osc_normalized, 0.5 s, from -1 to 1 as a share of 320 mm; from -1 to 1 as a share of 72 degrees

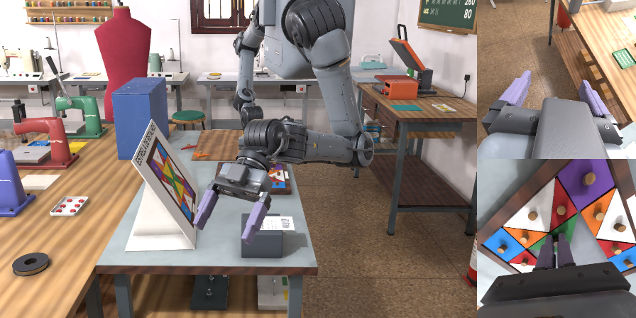R 90 -293 876, -1 -1 -100, -80 60 0, 11. L 306 563 1096, 49 59 -64, 77 -64 0, 94. Base. Camera 388 1268 1489, -14 -93 -34, -99 16 0

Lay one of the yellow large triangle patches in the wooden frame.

[0.000, 0.000, 0.008, 0.000, 0.000, 0.000, 0.36, 0.000, 0.000, 0.000, 0.000, 0.000, 0.000, -1.00, 0.000, 0.000, 0.000]
